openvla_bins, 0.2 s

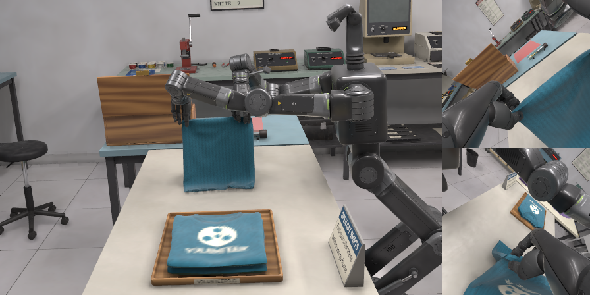R 98 -108 2138, 4 92 38, 0 38 -92, 3, tips 16 32 125, 21 50 126, 8 50 126, -13 49 122, -28 49 109. L -133 -97 2142, 4 90 43, 0 43 -90, 3, tips 15 -37 125, 20 -55 127, 4 -54 126, -13 -47 122, -28 -49 109. Base. Camera 783, -4 -95 -30

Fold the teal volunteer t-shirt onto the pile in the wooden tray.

128 128 128 128 128 128 0 128 128 128 128 128 128 128 128 128 128 128 128 128 128 128 128 128 128 128 128 128 0 128 128 128 128 128 128 128 128 128 128 128 128 128 128 128 128 128 128
